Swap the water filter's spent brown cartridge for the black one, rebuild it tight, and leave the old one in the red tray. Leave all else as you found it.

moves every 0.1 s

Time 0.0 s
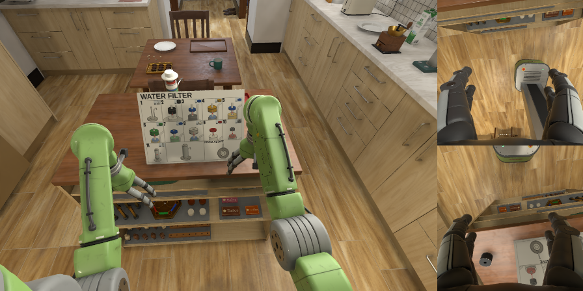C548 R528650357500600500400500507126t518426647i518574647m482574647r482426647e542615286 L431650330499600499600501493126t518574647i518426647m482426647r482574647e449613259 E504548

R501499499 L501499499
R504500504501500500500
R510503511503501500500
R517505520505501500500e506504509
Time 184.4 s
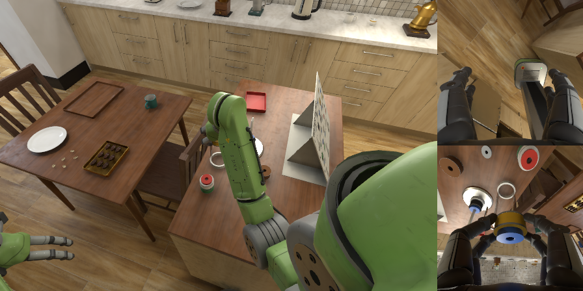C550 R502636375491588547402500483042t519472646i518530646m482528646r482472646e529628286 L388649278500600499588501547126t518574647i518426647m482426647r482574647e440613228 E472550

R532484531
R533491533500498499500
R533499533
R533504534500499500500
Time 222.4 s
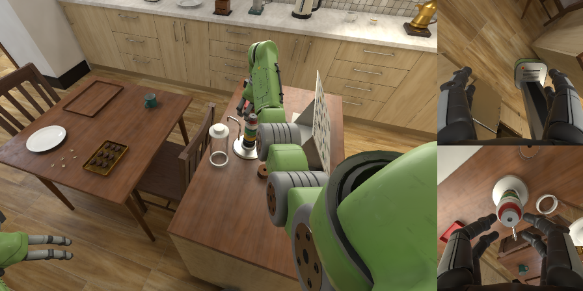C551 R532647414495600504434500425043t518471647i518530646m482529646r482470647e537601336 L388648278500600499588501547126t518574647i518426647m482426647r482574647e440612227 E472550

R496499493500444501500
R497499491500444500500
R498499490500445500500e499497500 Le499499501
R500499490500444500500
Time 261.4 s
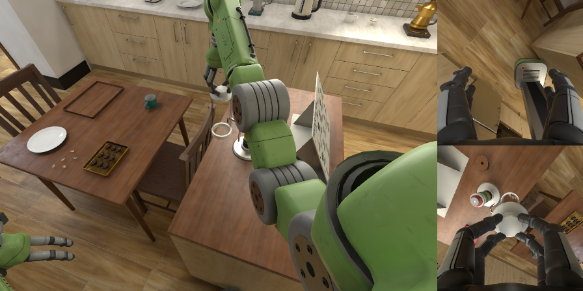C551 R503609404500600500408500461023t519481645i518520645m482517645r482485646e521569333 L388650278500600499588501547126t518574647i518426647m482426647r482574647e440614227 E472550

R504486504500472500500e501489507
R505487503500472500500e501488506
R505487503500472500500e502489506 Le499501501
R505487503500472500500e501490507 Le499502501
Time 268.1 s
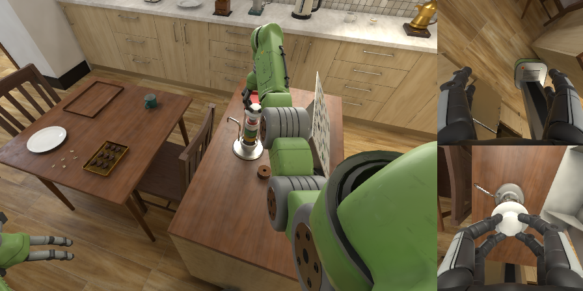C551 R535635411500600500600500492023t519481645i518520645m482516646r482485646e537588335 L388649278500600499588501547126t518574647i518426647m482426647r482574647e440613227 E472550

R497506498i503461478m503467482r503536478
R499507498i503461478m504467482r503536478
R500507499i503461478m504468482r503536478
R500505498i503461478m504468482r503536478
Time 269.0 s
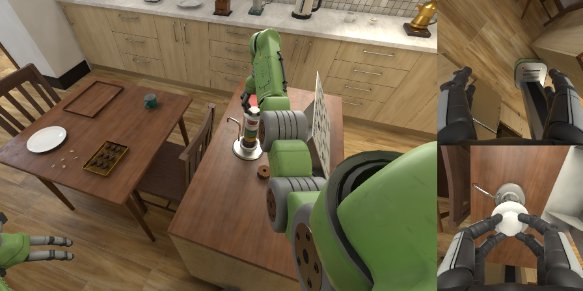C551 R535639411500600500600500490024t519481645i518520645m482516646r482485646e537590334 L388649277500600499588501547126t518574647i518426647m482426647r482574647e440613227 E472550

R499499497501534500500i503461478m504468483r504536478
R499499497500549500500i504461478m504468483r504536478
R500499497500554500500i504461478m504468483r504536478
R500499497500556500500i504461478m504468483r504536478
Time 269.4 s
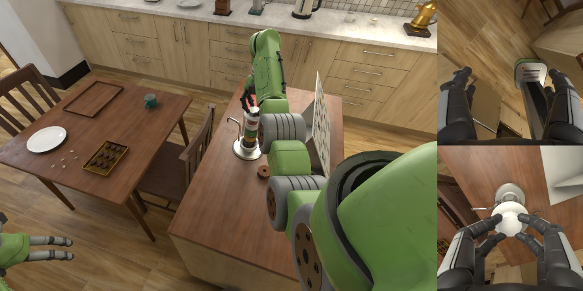C551 R535639411500600499571500429024t519480646i518520645m482516646r482485646e537593335 L388649277500600499588501547126t518574647i518426647m482426647r482574647e440613226 E472550

R500499496501556499500i504461478m504468483r504536478
R500499496500556499500i504461478m504468483r504536478
R500499496500556500500i504461477m504469483r504536477
R501499496500556500500i504461477m504469483r504537477
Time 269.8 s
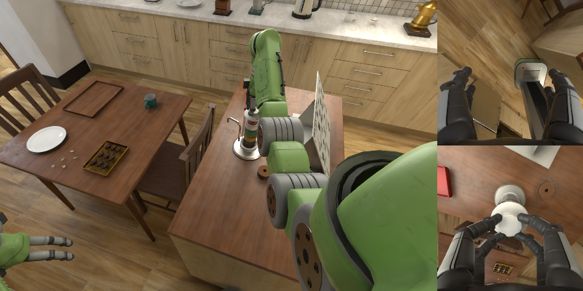C551 R535639410499600500498500400024t519480646i518520645m482515646r482485646e537596335 L388649277500600499588501547126t518574647i518426647m482426647r482574647e440613226 E472550

R501499495500556499500i504461477m504469483r504537477
R501499495499556499500i504462477m504469483r504537477
R500499495499555499500i504462477m504469483r504537477
R500499495499556500500i504461477m504469483r504537477
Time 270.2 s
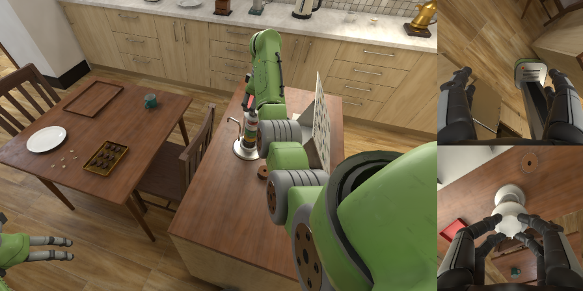C551 R535639410500600500427500431024t519480646i518520645m482515646r482485646e537599336 L388649277500600499588501547126t518574647i518426647m482426647r482574647e440613226 E472550

R500499495499556500500i504461477m504469483r504537477
R500499494499556500500i504461477m504469483r504537477
R499500494499556500500i504461477m504469483r504536477
R498500495499555500500i504461477m504469483r504536477
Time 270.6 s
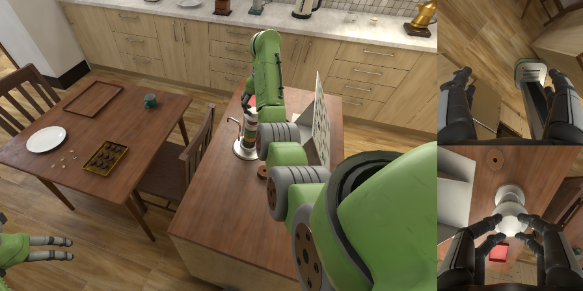C551 R535639410500600501400500505024t519480646i518520645m482516646r482485646e537602336 L388649277500600499588501547126t518574647i518426647m482426647r482574647e440613226 E472550

R498499495498555500500i504461477m504469483r504536477
R498499495498555500500i504461477m504469483r504536477
R498499495499556501500i504461477m504469483r504536477
R497499495499556501500i504461477m504469483r504536477
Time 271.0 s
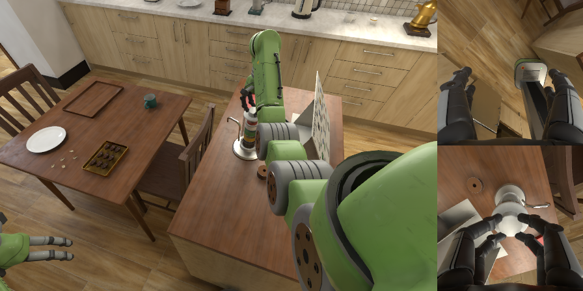C551 R535639411500600501434499576024t519480646i518520645m482516646r482485646e536603337 L388649277500600499588501547126t518574647i518426647m482426647r482574647e440613226 E472550

R496499495499555501500i504461477m504469483r504536477
R495499495499555501500i504461477m504469483r504536477
R495499495500555501500i504461477m504469483r504536477
R495499495500555501500i504461477m504469483r504536477
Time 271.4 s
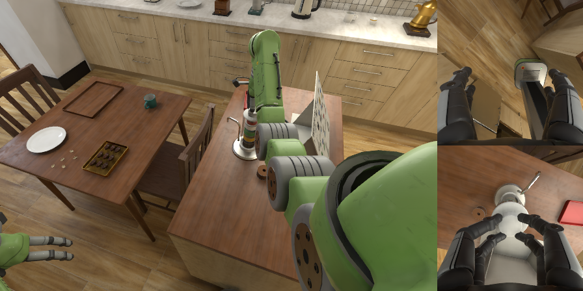C551 R535639411501600501508499600024t519481646i518520645m482516646r482485646e536603338 L388649277499600499588501547126t518574647i518426647m482426647r482574647e439613227 E472550

R495499496500555501500i504461477m505469483r504536477
R495499497500544501500i504461477m505469483r504536477
R495499497500523501500i504461477m505469483r504536477
Ri504461477m505469483r504536477
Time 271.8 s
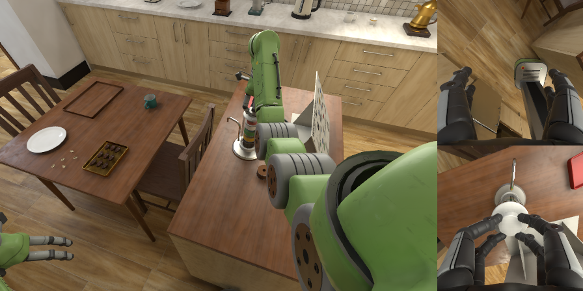C551 R535639411501600500555499583024t519481646i518520645m482516646r482485646e536603338 L388649278499600499588501547126t518574647i518426647m482426647r482574647e439613227 E472550

Ri504461477m505469483r504536477
Ri504461477m505469483r504536477
Rt499513495i503478491m503483493r503520491
R495499497500499501500t500501500i500499500m500499500r500501500
Rt500499500i500501500m500501500r500499500
R496500498500498501500t500498500i500501500m500501500r500498500
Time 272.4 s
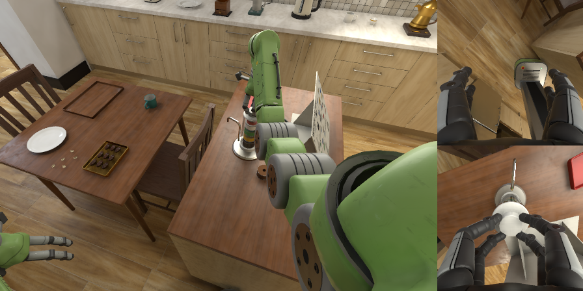C550 R534639411501600500554499584028t519480646i518523646m482518646r482484646e536603339 L388649278500600499588501547126t518574647i518426647m482426647r482574647e439613227 E472550

R496500498t500497500m500501500r500497500
R496500498500498501500t500497500i500501500m500502500r500497500
Rt500491500i500508500m500512500r500486500
Rt500487501i500515500m500518500r500479500
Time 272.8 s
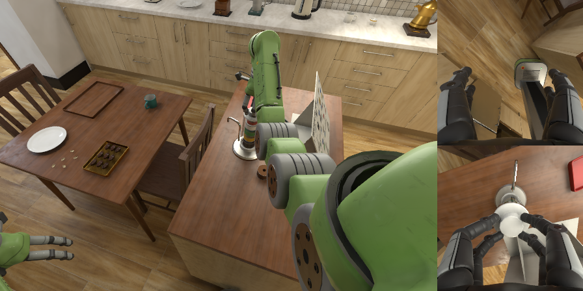C550 R534639411500600500553499585039t519473646i518528646m482525646r482476646e536603339 L388649278500600499588501547126t518574647i518426647m482426647r482574647e440613228 E472550

R497500498500486500500t500490500m500519499r500483500
R499499498500465500500t500495500i500505500m500512499r500492500
R501498498500450500500m500502500r500499500
R502498498500445500500m500497501
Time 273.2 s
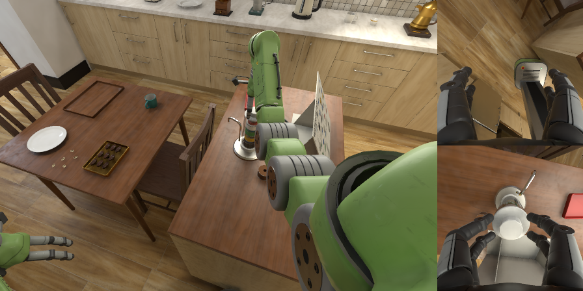C551 R534640411500600500503500600055t519465646i518536646m482538646r482464646e537603338 L388649278500600499588501547126t518574647i518426647m482426647r482574647e440613227 E472550

R501498497500445500500m500496501
R500499497500444500500
R499499497500444500500
R500499497500444500500
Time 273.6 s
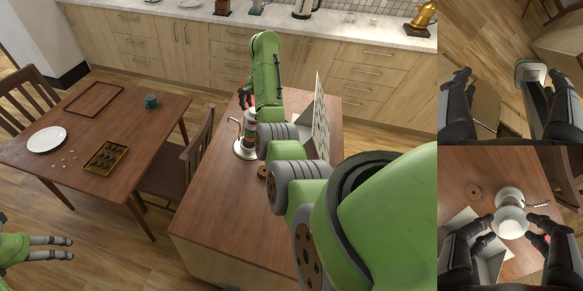C551 R534640411500600500429500570054t519465646i518536646m482535646r482465646e536603338 L388649278500600499588501547126t518574647i518426647m482426647r482574647e440613227 E472550

R500498498500444500500
R500498499500445500500
R500498499500444500500
R500498498500444500500
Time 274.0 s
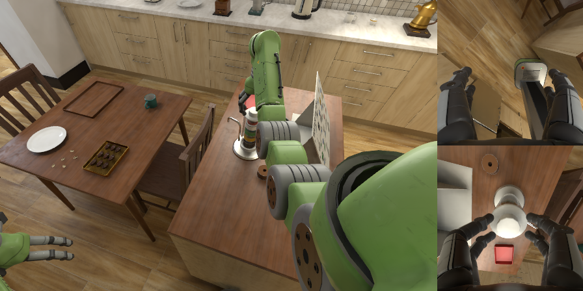C551 R534639411499600500400499497054t519465646i518536646m482535646r482465646e537601338 L388649278500600499588501547126t518574647i518426647m482426647r482574647e440613227 E472550

R500498498500444500500
R500498498500444500500
R500499498500444500500e499498500 Le499499501
R500500498500445500500
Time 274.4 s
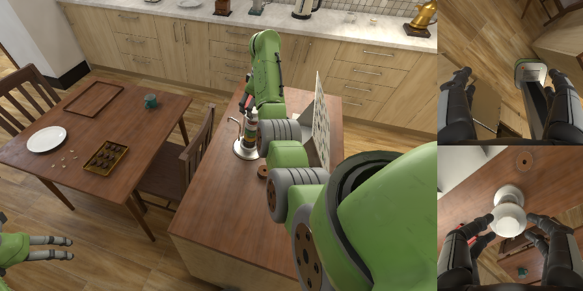C551 R535639411500600499434499425054t519465646i518536646m482535646r482465646e537599337 L388649278500600499588501547126t518574647i518426647m482426647r482574647e440612227 E472550

R500499499501445500500
R501498498501444500500
R501499498500444500500
R500499498500444500500
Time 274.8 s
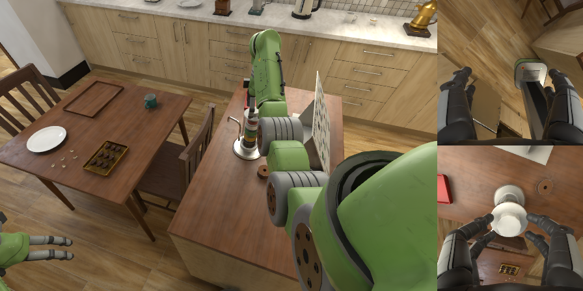C551 R535639411500600499509499400054t519465646i518536646m482535646r482465646e537597337 L388649278500600499588501547126t518574647i518426647m482426647r482574647e440612227 E472550

R500498498500444500500
R500499498501445500500
R500499498501445500500
R500498498500444500500
